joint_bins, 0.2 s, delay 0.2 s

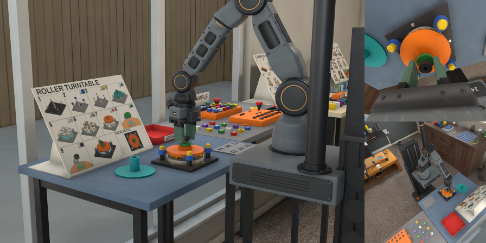R joints -10 20 125 -1 35 25, 419 64 90, 0 -1 -100, -25 -97 1, 36. Torso joints 490. Base. Camera -470 1409 496, 54 -81 -22, -83 -56 0

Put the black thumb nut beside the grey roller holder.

128 128 128 128 128 117 1 128 128 128 128
